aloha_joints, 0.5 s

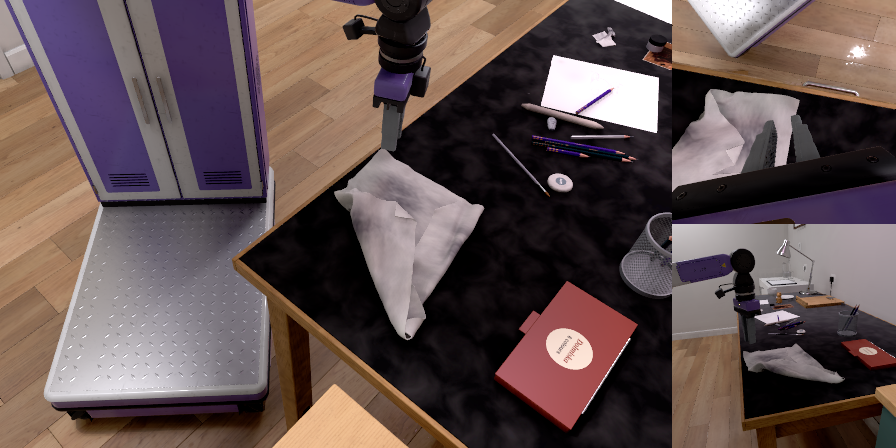R joints 34 -62 -96 96 -63 -97 -15, 219 514 818, 0 0 -100, -93 36 0, 22. Torso joints 407. Camera 920 382 1436, -64 4 -77, 5 100 1
[0.586, -1.088, -1.667, 1.670, -1.091, -1.700, -0.256, 0.20, 0.407]

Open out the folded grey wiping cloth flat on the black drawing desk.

[0.708, -1.117, -1.633, 1.685, -1.126, -1.676, -0.059, 0.28, 0.407]
